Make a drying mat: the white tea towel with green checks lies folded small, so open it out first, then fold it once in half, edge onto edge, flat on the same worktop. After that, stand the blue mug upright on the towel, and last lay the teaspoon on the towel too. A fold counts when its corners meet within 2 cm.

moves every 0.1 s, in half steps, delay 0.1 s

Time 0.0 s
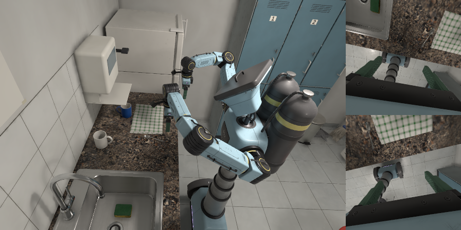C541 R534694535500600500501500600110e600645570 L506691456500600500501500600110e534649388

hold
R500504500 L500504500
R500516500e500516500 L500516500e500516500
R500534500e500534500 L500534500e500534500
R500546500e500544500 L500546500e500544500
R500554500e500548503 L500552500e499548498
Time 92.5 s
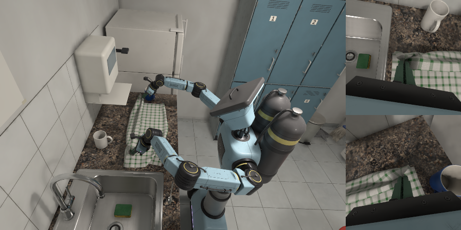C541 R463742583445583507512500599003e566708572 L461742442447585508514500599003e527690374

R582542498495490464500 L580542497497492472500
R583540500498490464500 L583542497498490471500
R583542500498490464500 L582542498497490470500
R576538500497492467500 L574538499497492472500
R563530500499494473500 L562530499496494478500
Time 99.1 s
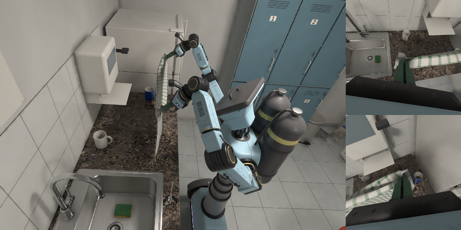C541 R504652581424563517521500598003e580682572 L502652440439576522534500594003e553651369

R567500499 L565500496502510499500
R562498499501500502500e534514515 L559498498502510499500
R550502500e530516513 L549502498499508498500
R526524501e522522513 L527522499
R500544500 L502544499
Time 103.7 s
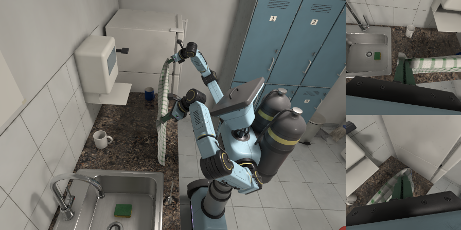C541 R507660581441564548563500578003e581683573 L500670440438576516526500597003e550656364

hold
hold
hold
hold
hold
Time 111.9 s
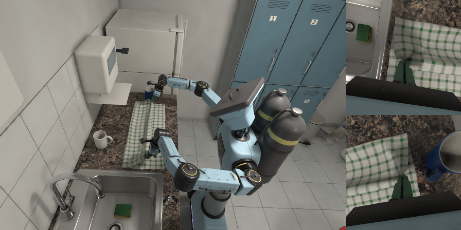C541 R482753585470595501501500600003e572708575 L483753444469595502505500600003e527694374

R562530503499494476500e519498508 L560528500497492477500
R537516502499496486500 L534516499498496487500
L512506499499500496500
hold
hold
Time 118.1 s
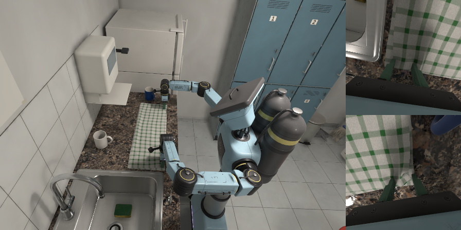C541 R503765587502600500498501600044e576710576 L502765443493600500502500600044e526700372

R499468506 L499468496
R501444502 L502444499
R504428499 L504428499
R510434500 L510432500
R513448500 L513446500
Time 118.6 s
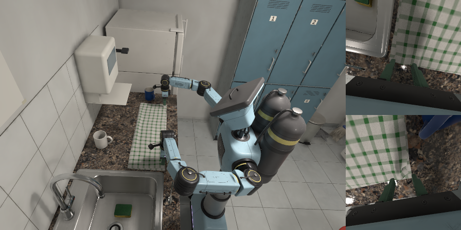C541 R503754588502600500498500600044e575707576 L502754441493600500502500600044e527694370

R510468500 L510470500
L504490499
L500500500
hold
L500500500500498500491
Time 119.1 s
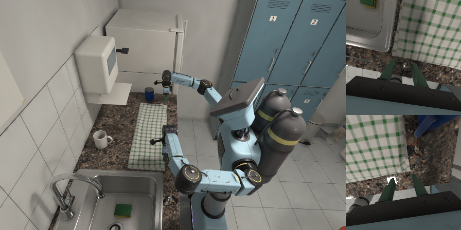C541 R505746588502600500497500600044e577705577 L504746441493600500502500600044e528690370

L504500482500484503500
L509498458498464504500
L512498446498454504500
L513498445500452503500e516484458
L513500448498452504500e517484457
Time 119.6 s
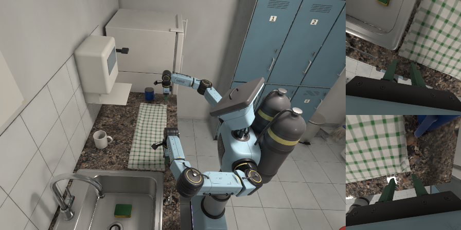C541 R505746588502600500497500600044e576705577 L506746434491600497479501598035e530689364

L513500448498452504500e517488462
L513502448498452504500e517490462
L511504449498452504500
L513504450497454502500
L514508449497452502500
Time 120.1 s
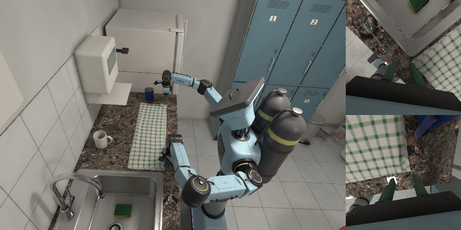C541 R505746588502600500497500600044e576705577 L509746420489599492438500579035e534686353

L514512449498452501500
L513514450497452500500
L512516453497452500500
R500500500 L513518455497452502500e517500472
L512520456497454502500e516500475
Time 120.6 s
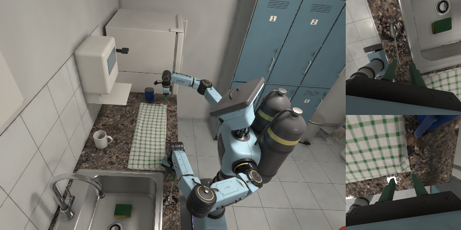C541 R505747588502600500497500600044e577705577 L513750405494599486408500539035e540686342

L511516462497460500500
L506510475499474498500
L503504490
hold
hold
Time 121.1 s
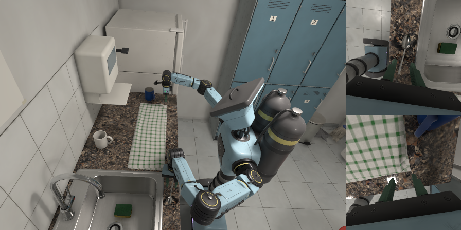C541 R505746588502600500497500600044e577705577 L515753398498599483401500515035e542687339

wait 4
L498498501
hold
L500500500
hold
R497502500500510500506
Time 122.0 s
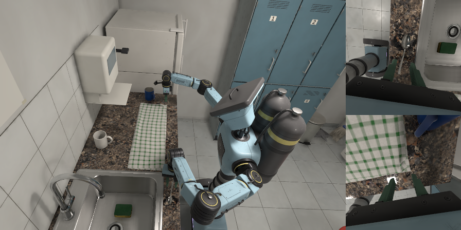C541 R505747588502600500497500600044e577705577 L515753398498599483401500516035e542687339

R492508499500530500500
R487514500501546502500
R484516499501554502500e494496495
R486516498501556502500
R486514498501554502500
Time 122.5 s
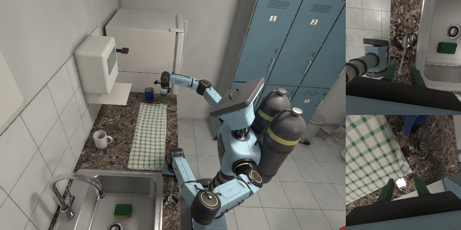C541 R502749588502600500533500594050e575705576 L515753398498599483401500516035e542687339

R487516500501552502500
R487514500501554502500
R487516500501556502500
R484522499501554502500
R484530499501550502500
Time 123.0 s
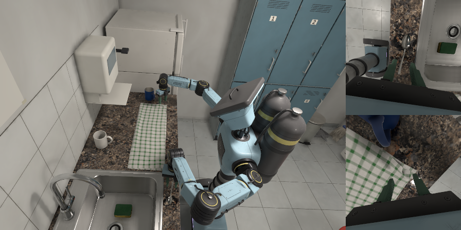C541 R499754587501600500575500566050e572706574 L515753398498599483401500515035e542687339

R487542500501542502500
R491540502501530502500
R496522501
hold
hold
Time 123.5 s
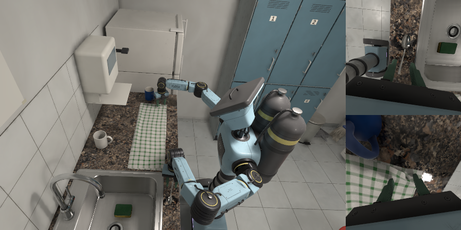C541 R496762587500600500591500542050e569709573 L515753398498599483401500515035e542687339

R500500500
R500504500
R500512500
R500518500
R500520500
R500516500
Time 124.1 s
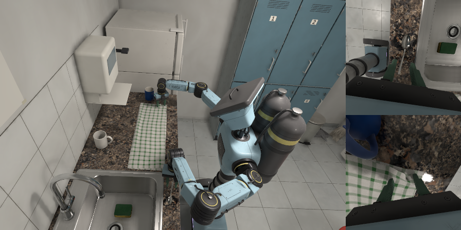C541 R496764587500600500590500543050e569710573 L515753398498599483401500515035e542687339

hold
hold
hold
R500508500499500498530
hold
R500506500
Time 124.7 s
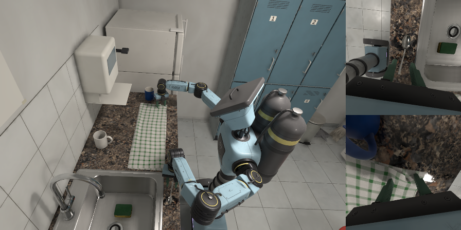C541 R496765587500600500590500543068e569710573 L515753398498599483401500515035e542687339

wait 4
R501504502
hold
hold
R500492500
R500476500502500499500
R501458504
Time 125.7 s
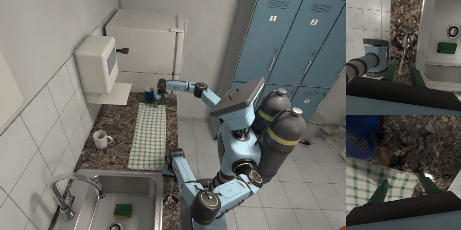C541 R496764587500600500590500543080e569710573 L515753398498599483401500515035e542687339

R507448510
R511446514
R514454519
R510474513
hold
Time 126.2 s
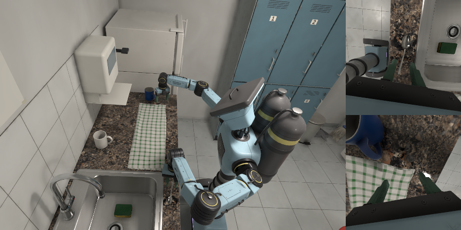C541 R498751591500600500590500543080e570706574 L515753398498599483401500515035e542687339

hold
hold
R495482506509492506530
R490464513518484511500
R488456514522480513500
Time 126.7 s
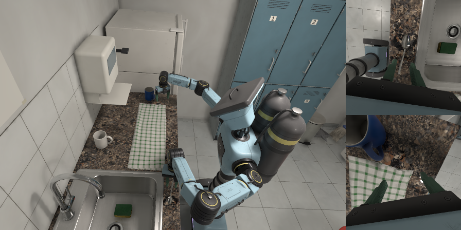C541 R498748592497600505589500546097e571706574 L515753398498599483401500515035e542687339

R487456512522478513500
R481458512521478514500
R474458512522478516500
R464468509522480516500
R455478507520480517500
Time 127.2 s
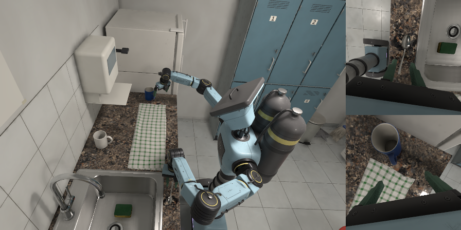C541 R493737595481595524577500563110e575704576 L515753398498599483401500515035e542687339

R441488505518480517500e490494493
R430494503517478520500e478496491
R421496502517480522500e474500489
R416500501517480522500e471502485
R413500501517480520500
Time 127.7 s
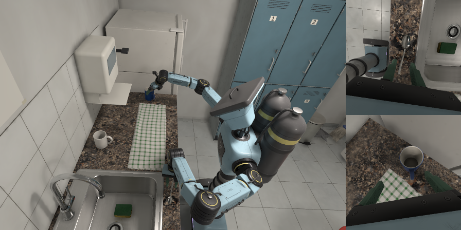C541 R474734596459585533564501577110e571703574 L515753398498599483401500515035e541687339

R414498500517480520500
R427496500514482519500
R446498501511486514500
R470500500506494508500
R490500500502498503500
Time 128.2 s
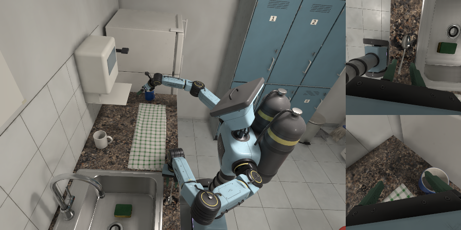C541 R455733597441572536551499586110e561705568 L515753398498599483401500516035e542687339

hold
hold
R537504519
R573506540
R591504551
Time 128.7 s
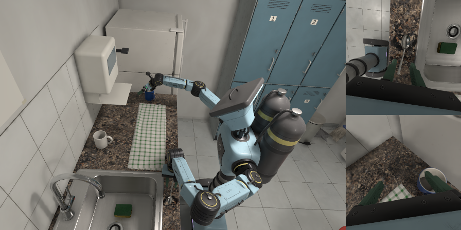C541 R460734599441572536551499586110e564705570 L515753398498599483401500516035e542687339

R585504546
R564504535
R547504525
R526502515
hold
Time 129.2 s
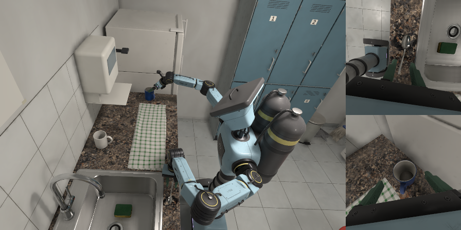C541 R478734609441572536551499586110e583708579 L515753398498599483401500515035e542687339

hold
hold
R482530513
R464558525e463502488
R456570528
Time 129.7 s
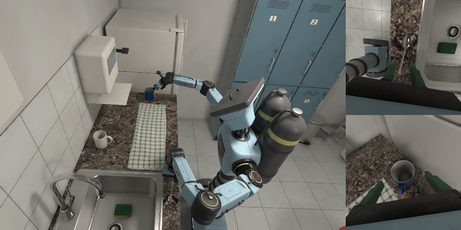C541 R476739611441572536551499586110e582709579 L515753398498599483401500516035e542687339

R459562526
R468550521
R476534515
R489518508
hold
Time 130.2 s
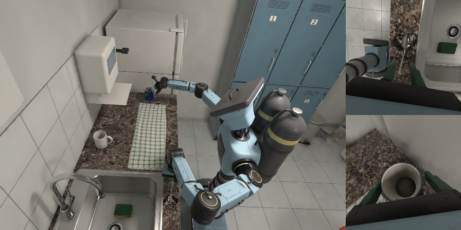C541 R467752617441572536551499586110e571711574 L515753398498599483401500516035e542687339

hold
R500500500
R500500500500500500460
R500500500500500500460
R500500500500500500460
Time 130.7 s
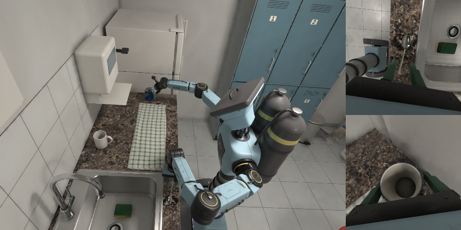C541 R467752617441572536551499586096e571712574 L515753398498599483401500515035e542687339

R500500500500500500471
hold
hold
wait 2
R503472478
R505448451
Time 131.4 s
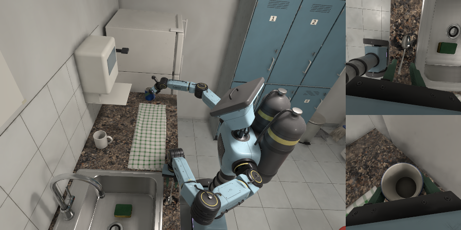C541 R467751615441572536551499586079e572711575 L515753399498599483401500515035e542687339

R507454427500498500500
R512478413500496500500
R512492406498496501500
R510496404498496501500e516492505
R510498404498496501500
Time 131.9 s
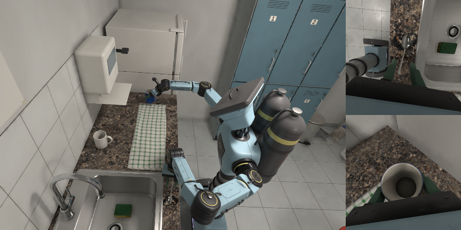C541 R470745592440572535549499587079e578709577 L515753398498599483401500515035e542687339

R513496405498496501500
R513498405500496500500
R513498405500496500500
R512504406500496500500
R510512414
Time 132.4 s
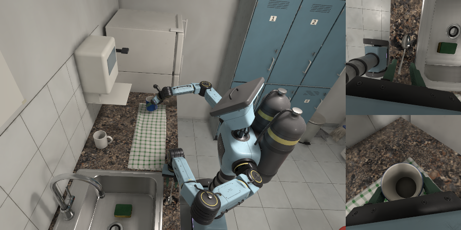C541 R474745569439572533546499589079e578709577 L515753398498599483401500515035e542687339

R509522438
R505528466500498500500
R503520488
hold
R502498499
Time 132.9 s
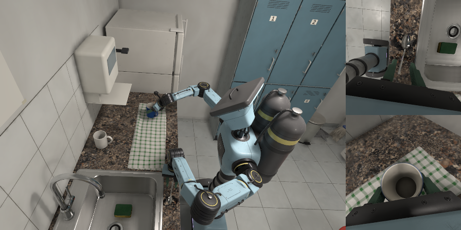C541 R475750558438572532545499589079e574710576 L515753398498599483401500515035e542687339

hold
hold
R500502500
R500508500
R500510500
R500510500e499498498
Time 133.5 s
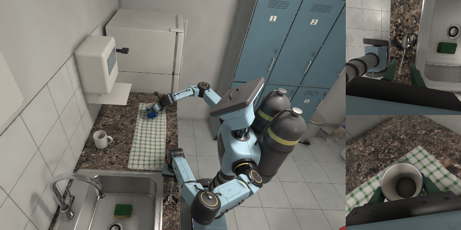C541 R475752558438572532545499589079e574711576 L515753398498599483401500515035e542687339

R502510499e500496500
R500498500e501502502
R500498500
hold
hold
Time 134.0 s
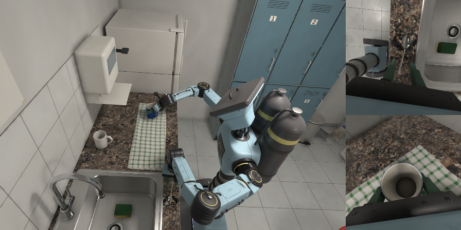C541 R475752558438572532545499589079e574711576 L515753398498599483401500515035e542687339

hold
hold
R500500500500500500531
R500502500
hold
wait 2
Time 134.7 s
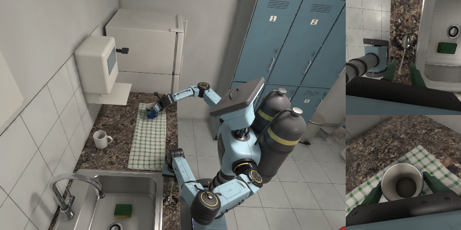C541 R475752558438572532545499589108e574711576 L515753398498599483401500515035e542687339

hold
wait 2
R506490498
R520458490
R534430482
R540420480
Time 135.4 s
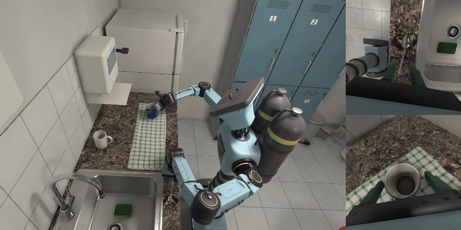C541 R478746557438572532545499589110e576710576 L515753398498599483401500515035e542687339

R542422483499500498500 L500506497
R550428493495502494500 L500522487
R560436503493504490500 L503534480
R570444512491504484500 L502538486
R574452519488504481500 L502534496
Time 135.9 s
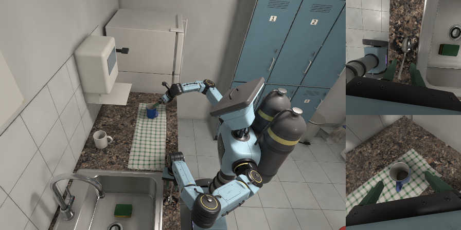C541 R492727554442576530546500589110e582706579 L515758396498599483401500515035e542689337

R575456523488504481500 L500524500
R567460519490504483500 L500514500
R537478509494502489500
R511494504
hold
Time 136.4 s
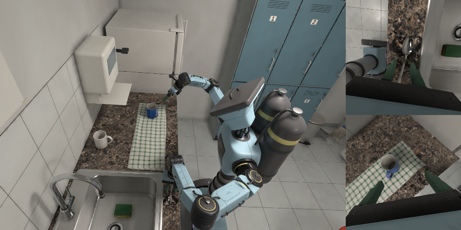C541 R508718558453585525548501588110e589704580 L516763395498599483401500515035e541692337

R500500500
L500500500
L500506500
L500510500
L500512500
L500512500
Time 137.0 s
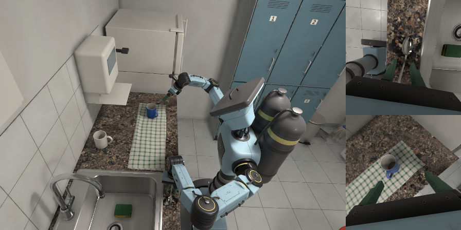C541 R507718559453585525548500588110e589704580 L515764395498599483401500515035e541693337

L500512500
L500500500
hold
hold
hold
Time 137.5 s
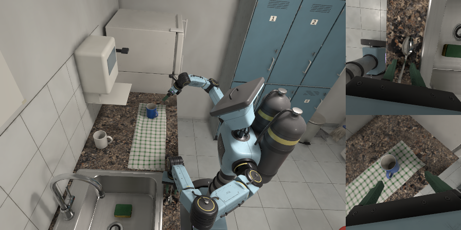C541 R507718559454585525548500588110e589704580 L515765395498599483401500515035e541693337

hold
hold
L500500500500500500465
L500498500
hold
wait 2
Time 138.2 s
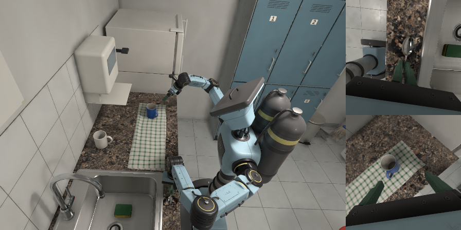C541 R507718559453585525548500588110e589704580 L515765395498599483401500515006e541693337

hold
L496458505
L491420514
L475428544500502500500
L458462574498504501500
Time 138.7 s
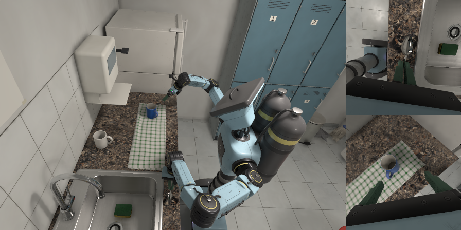C541 R508718559453585525548500588110e589704580 L514754398497599484401500516005e542690337

L448486590498504501500
L449498591500506500500e458496594
L449500591e466500594
L449500591501504502500e471506595
L447502593501506502500e476512598
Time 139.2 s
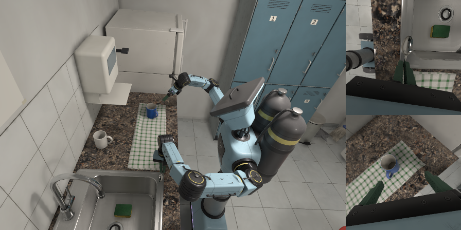C541 R508718558453585525548500588110e589704580 L501751422497598483402501519005e531687361

L446502591501506502500
L446502591501506502500
L447500593500506503500
L448502590500506503500
L450502583500506503500
